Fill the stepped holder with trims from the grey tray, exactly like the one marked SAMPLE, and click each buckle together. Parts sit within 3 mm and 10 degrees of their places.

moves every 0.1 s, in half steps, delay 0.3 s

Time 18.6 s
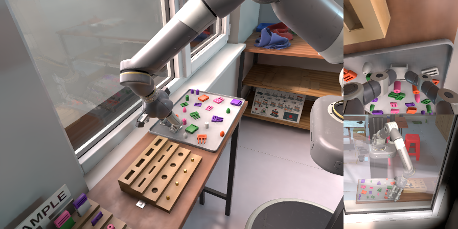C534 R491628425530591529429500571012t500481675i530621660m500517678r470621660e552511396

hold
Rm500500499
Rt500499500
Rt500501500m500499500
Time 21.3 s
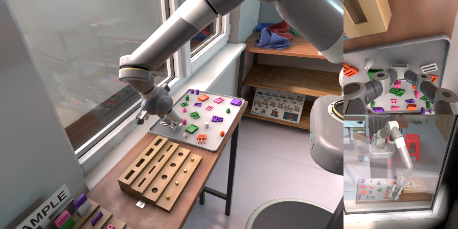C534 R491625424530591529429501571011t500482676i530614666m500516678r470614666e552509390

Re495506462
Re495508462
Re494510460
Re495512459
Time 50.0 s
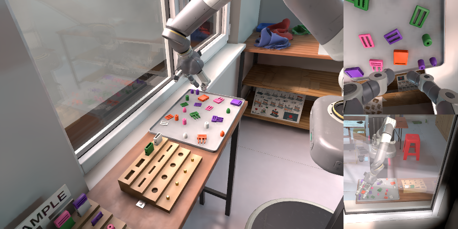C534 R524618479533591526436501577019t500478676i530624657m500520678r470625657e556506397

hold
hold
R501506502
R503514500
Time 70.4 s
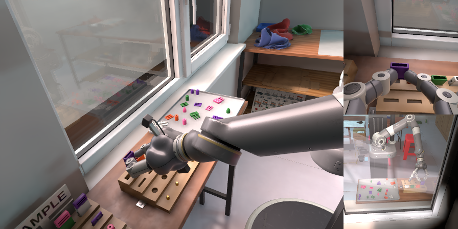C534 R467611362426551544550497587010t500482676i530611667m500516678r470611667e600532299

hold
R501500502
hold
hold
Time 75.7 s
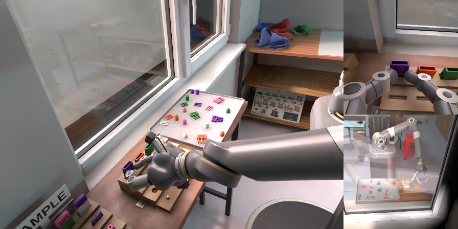C534 R467618361424549543550500587010t500483676i530611667m500516678r470611667e599538296

hold
Rt500502499i500501499m500496498r500501500
Rt500500499i500506496m500499499r500506496
Rt500497500i500511492m500502500r500512491
Rt500496500i500511491m500504500r500512490
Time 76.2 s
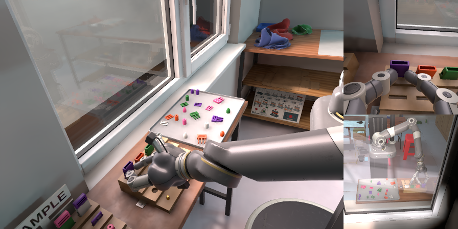C534 R467618361424548543549500587011t500482676i530611667m500516678r470611667e599538296

Ri500509493
hold
hold
hold
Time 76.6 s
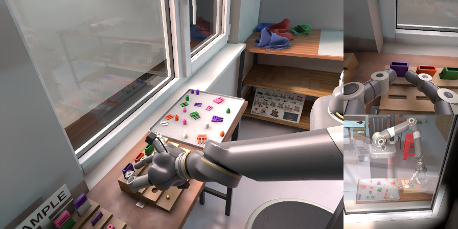C534 R467618361424548543549500587017t500479676i530624658m500519678r470624658e599538296

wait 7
Re496492505
Re496490505
Re495488506
Re494484509
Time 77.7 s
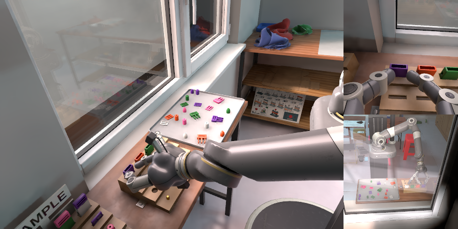C534 R467618361424548543549500587018t500478676i530625657m500520678r470625657e599538296

Re489476513
Re487468519
R501502504e480458527
Re477444536
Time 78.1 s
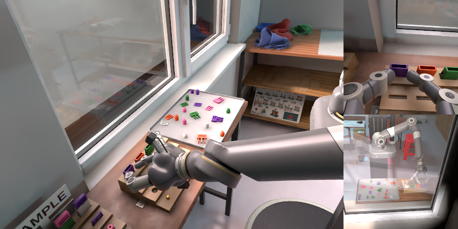C534 R467618361424549543549500587018t500478676i530625657m500520678r470625657e599536297

Re475444540
Re475448540
Re473450544
Re472452547
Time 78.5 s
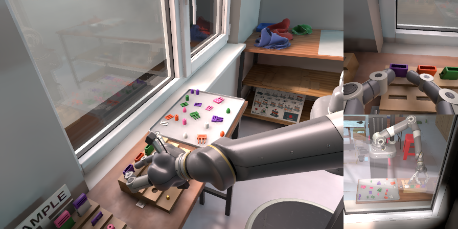C534 R467618361424548543550500587018t500478676i530625657m500520678r470625657e594526304

Re472456547
Re472460547
Re473464549
R502498499e482474537
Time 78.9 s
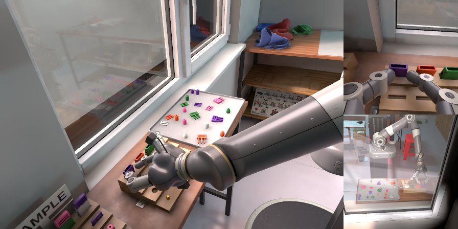C534 R467618361424548544550500587018t500478676i530625657m500520678r470625657e588516314

R503496498e494486516
R507492495
R508488494
R508482497
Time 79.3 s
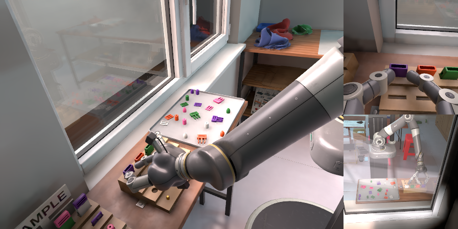C534 R467618361424548544550500587018t500478676i530625657m500520678r470625657e584510321

R506478498
R503482498
hold
hold
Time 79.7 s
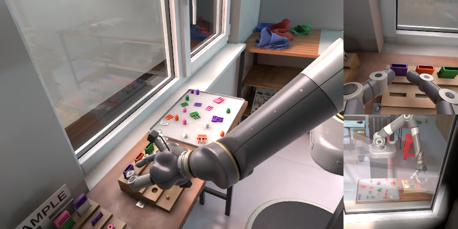C534 R469615360424548543549500587018t500478676i530625657m500520678r470625657e587507323

R500498500
R501484502499502498500
R505470507496504498500
R514474517489508495500
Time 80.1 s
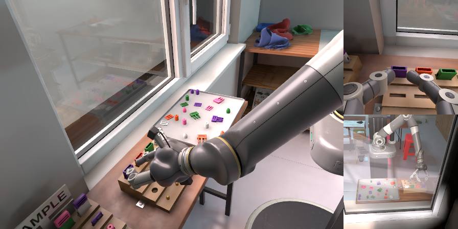C534 R469613360424549544550500587018t500478676i530625657m500520678r470625657e587506324

R524486527481512491500
R529492531477516489500
R531492532476518487500
R532492534476518487500
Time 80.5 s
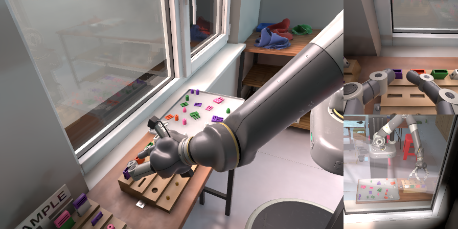C534 R472608363429555544555505584018t500478676i530625657m500520678r470625657e590499331

R534494534476518487500
R536494536475518486500
R533492536475518486500
R530492535476518487500
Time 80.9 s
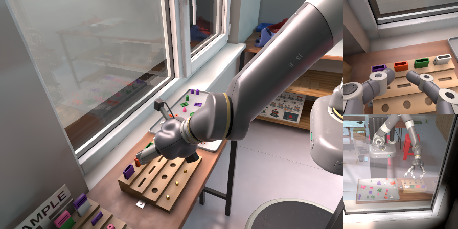C534 R480607370440568541566514573019t500478676i530625657m500520678r470625657e591490346

R532494534478516486500
R533496536477516485500
R534496537475518486500t500499500
R533496536476518487500
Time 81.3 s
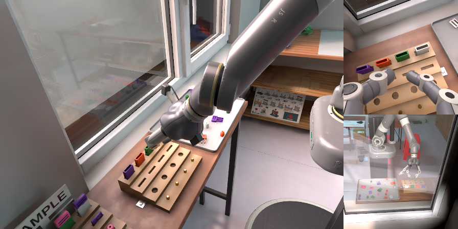C534 R487606377452580535577520561019t500478676i530625657m500520678r470625657e593484361

R531498532476516487500
R522500524483512490500e505494541
R513502515490508493500e498498538
R508502511492506496500e497498534
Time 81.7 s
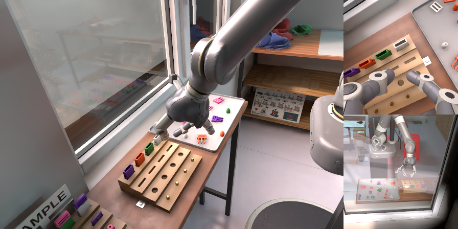C534 R495605385463590525586523546019t500477676i530625657m500520678r470625657e597481372

R507502510492506496500e498498531
R508502511494504495500e498500531
R508502511494504495500e499500533
R507502510493506497500e502500533
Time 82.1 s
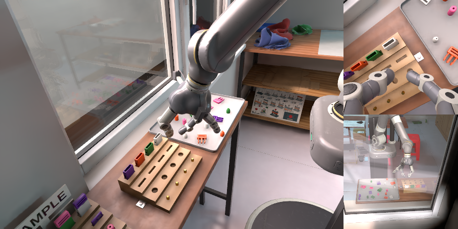C534 R497606387468593520589522540019t500477676i530625657m500520678r470625657e597480380

R508502511493506497500e500500534
R511504512492504496500e498502536
R508504511492504496500e501502536
R508504511492506496500e500504537
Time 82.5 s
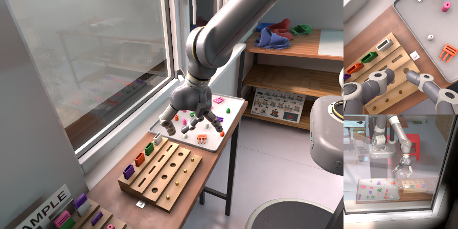C534 R499606390471594517591522535019t500477676i530625657m500520678r470625657e597480387

R509504513492506496500e500504534
R508502514492504496500e500504534
R509504513492506496500e500506542
R512506516488508494500e501510553
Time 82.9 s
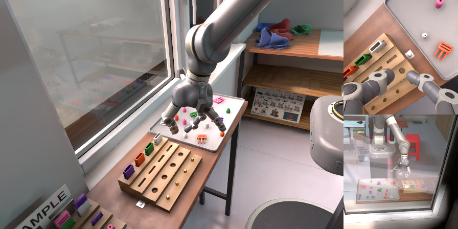C534 R501607392474596512593521530019t500477676i530625657m500520678r470625657e597481395

R514506520485508493500e504512561
R515506524485510493500e505516565
R517508527484512492500e507522579
R522510531480516490500e510532593
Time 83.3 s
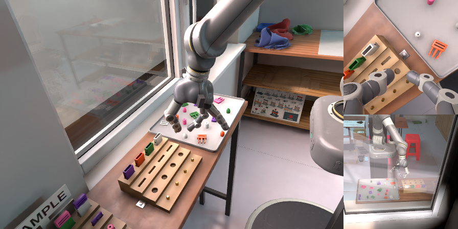C534 R504608395479598506595519523019t500477676i530625657m500520678r470625657e598483406

R524510537476518487500e516540604
R528512539475516489500e520548606
R530512538475516489500e526554605
R528512536476518487500e527562599
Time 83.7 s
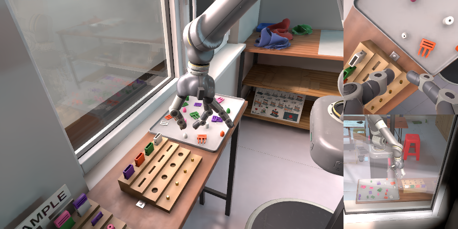C534 R509610402486599493598515509019t500477676i530625657m500520678r470625657e600489425

R526514536476518487500e528570593
R525516539476516487500e530574589
R521528529480512490500e520572576
R513542518488508494500e506566560
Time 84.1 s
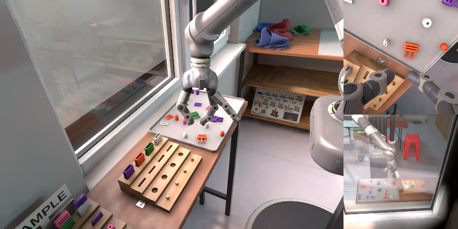C534 R515612410492597476600506494019t500477676i530625657m500520678r470625657e607502447

R505544507495504496500e500558544
R502534503e497548534
R501520502e497530520
Re499510506
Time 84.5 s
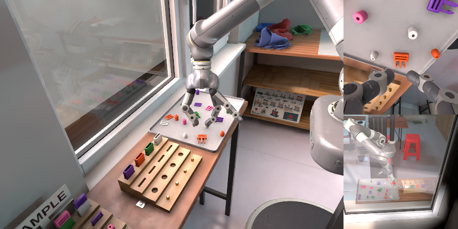C534 R518620414495594466599500487019t500477676i530625657m500520678r470625657e610517461

hold
hold
R500506497
R501512494
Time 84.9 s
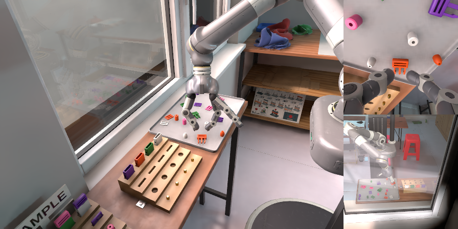C534 R519623414495594467599500486019t500477676i530625657m500520678r470625657e610521464

R501514494
R500514497
R502514499
R502512499
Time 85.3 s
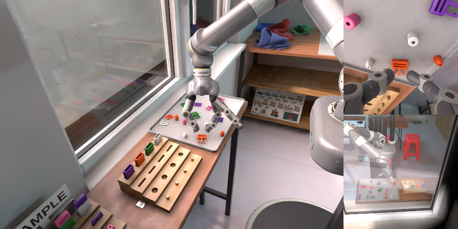C534 R519625414495594467599500487019t500477676i530625657m500520678r470625657e609522464

R500510500
R500508500
R500504500500502500500
R502502499
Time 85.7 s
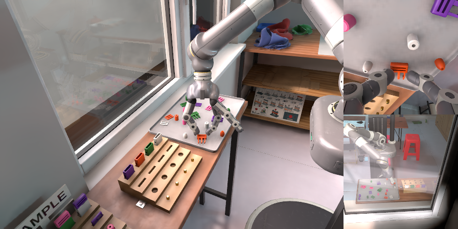C534 R519628413496594467599500487019t500477676i530625657m500520678r470625657e608523465

hold
hold
Rt500505500m500496500
Rt500506500m500495500
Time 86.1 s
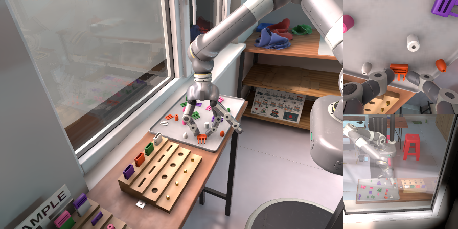C534 R519628413495594467599500486019t500477676i530625657m500520678r470625657e608523465

Rm500495500
Rt500506500m500495500
Rt500506500m500495500
Rt500503498i500499501m500496498r500498502
Rt500503498i500496503m500495497r500495505
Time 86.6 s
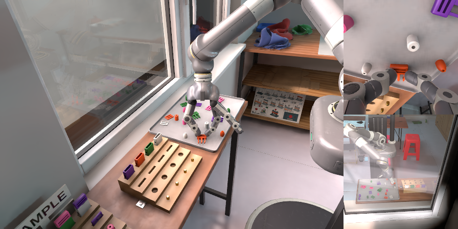C534 R519628413495594467599500486011t500482676i530625657m500516678r470625657e608523465

R500502500i500494505r500493506
Rr500493506
Ri500493506
Ri500493505r500495504
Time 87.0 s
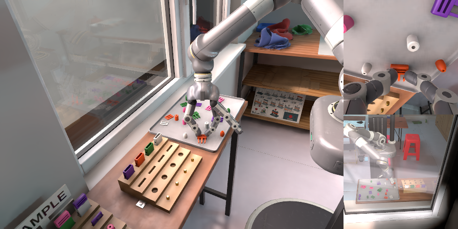C534 R519628413495594467599500486010t500483676i530620661m500516678r470620661e608523465

R500498500
R500488500i500499500
R497474500i500497501
R496458498501498502500e512490496
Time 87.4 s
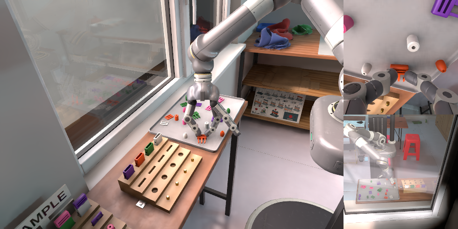C534 R519628413495594467599500486010t500483676i530613666m500516678r470615665e608523465

R494446495504496502500e514500502
R488450484511494505500e499486491
R479460474519490509500
R474470467523486511500
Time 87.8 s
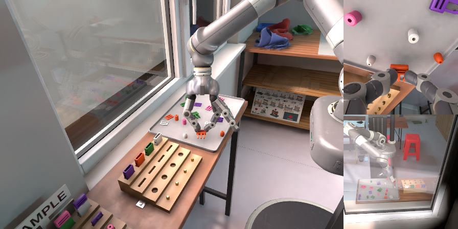C534 R518620413495595468599501487010t500483676i530610667m500516678r470614666e611521464

R476476466523484511500
R477478467523486511500
R477478467522486514500
R477478465522484514500
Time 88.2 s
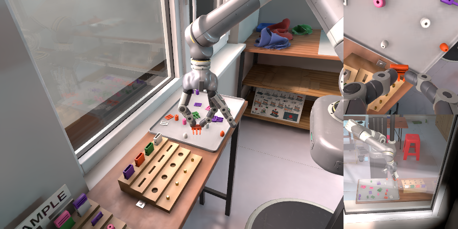C534 R513612407490598483599510498010t500483676i530610667m500516678r470614666e606513457

R478476466523486511500
R477476467523486511500e479466454
R477476467524486513500e480470455
R478478469524486513500e482470451
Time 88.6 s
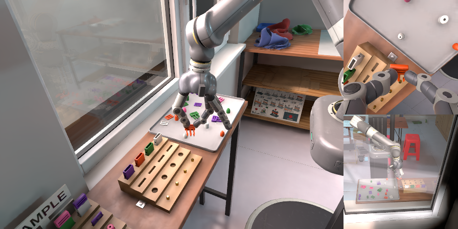C534 R508607400482598498598518511010t500483676i530610667m500516678r470614666e600503446

R478478469524486513500
R478480469521486512500
R478482469521486512500e486466439
R479482471524486513500
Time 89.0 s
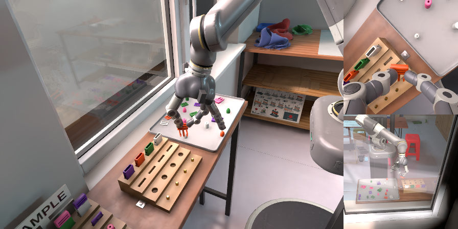C534 R502602393473595514594523526010t500483676i530610667m500516678r470614666e596497435

R478482466524486513500
R475488469524486513500
R471494474523486511500
R470500472521486512500
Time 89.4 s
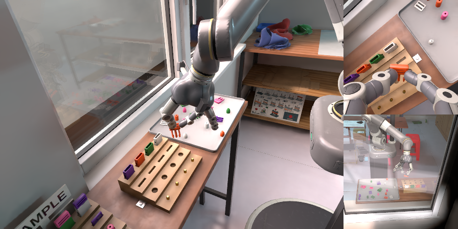C534 R496598385461588528587525542010t500483676i530610667m500516678r470614666e592491422

R470502472522486514500
R472502471524484513500
R473502473524486513500e459514473
R471502474522486514500
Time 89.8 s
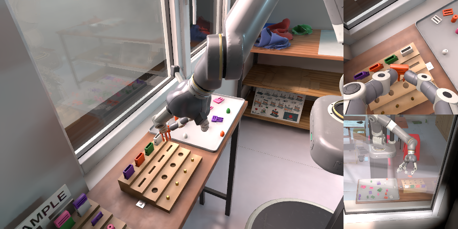C534 R490598380451580536580524554010t500483676i530610667m500516678r470614666e584490413

R470504475521486512500
R470504472523486511500
R470504472524486513500
R470504472524484513500
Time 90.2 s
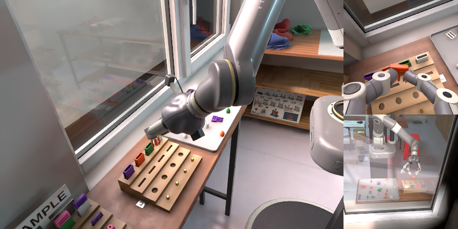C534 R483598375440568543572520567010t500483676i530610667m500516678r470614666e575493407

R470504472524484513500
R471504474522486514500e458528476
R471504474521486512500e459530478
R471504477523486511500e463528475
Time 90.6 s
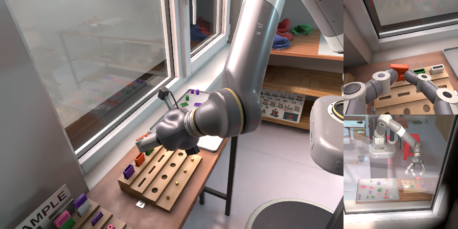C534 R476599368430554547562513578010t500483676i530610667m500516678r470614666e566498400

R471508477521486512500e463530475
R477520482517488510500e463532480
R485530489512492506500e467534484
R494530495505496504500
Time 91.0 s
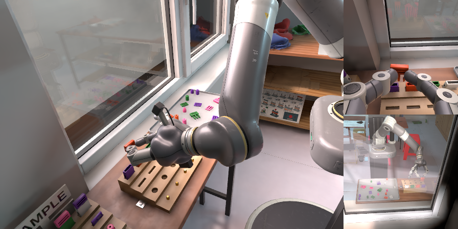C534 R469600363421539547552504585010t500483676i530610667m500516678r470614666e557505395

R499524498
R501512502
R501504502
hold
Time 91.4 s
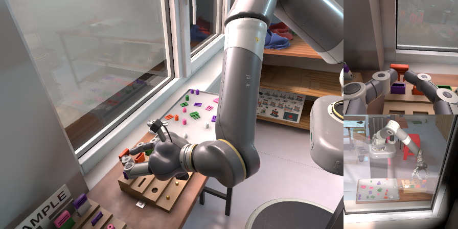C534 R466606361418534546549500587010t500483676i530610667m500516678r470614666e551510392

hold
R500502500
R502502499
R500504497500498500500
R500504497
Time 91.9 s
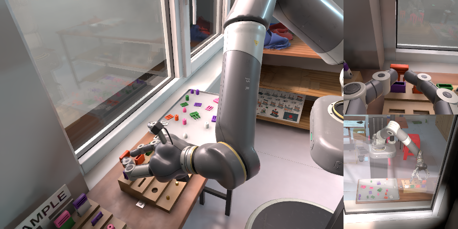C534 R467606361418534546549501587010t500483676i530610667m500516678r470614666e551511392

R500506500
R500506500
R500504500
R502502499
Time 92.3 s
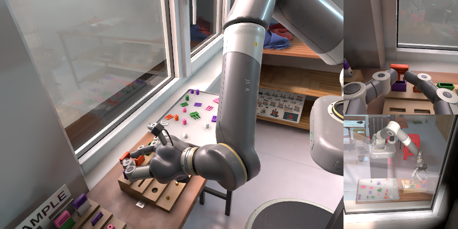C534 R467607361418534545548501588010t500483676i530610667m500516678r470614666e550511392

R502504499
hold
R500504500
R500504500
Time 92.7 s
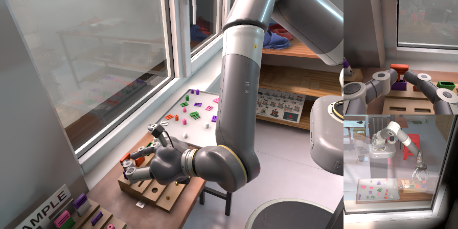C534 R467608361418534545548501588010t500483676i530610667m500516678r470614666e550512392

R500500500
hold
hold
hold
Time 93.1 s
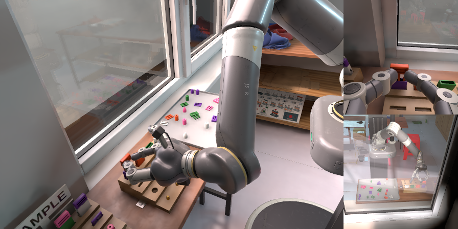C534 R467609361418534545548501588010t500483676i530610667m500516678r470614666e550512391

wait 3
R501498502
R501496504
hold
hold
R500500500
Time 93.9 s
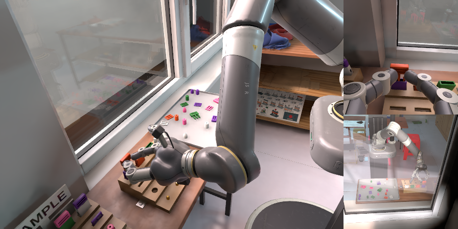C534 R467608361418534545548501588010t500483676i530610667m500516678r470614666e550512392

hold
R501502502
hold
R500502500
R500502500
R500504500
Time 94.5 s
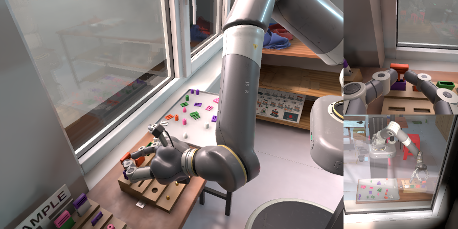C534 R467609361418534545548501588010t500483676i530610667m500516678r470614666e550512392

hold
R498502501
hold
hold
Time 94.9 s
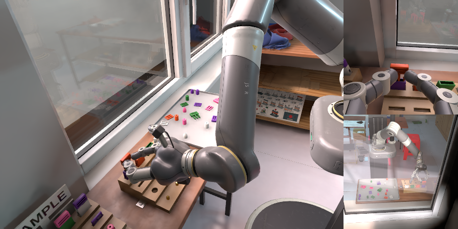C534 R467609361418534545548501588010t500483676i530610667m500516678r470614666e550512392

hold
hold
R500502500
R500506500498500501500
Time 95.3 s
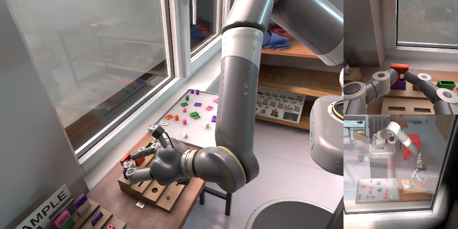C534 R467609361418534545548501588010t500483676i530610667m500516678r470614666e549512392

R500508500
R500508500
R500506500
R500506500
R500508500
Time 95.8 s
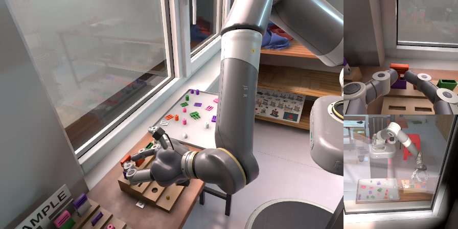C534 R466611361417534545548501588010t500483676i530610667m500516678r470614666e549513391

R500508500
R500506500
R500504500
R500504500
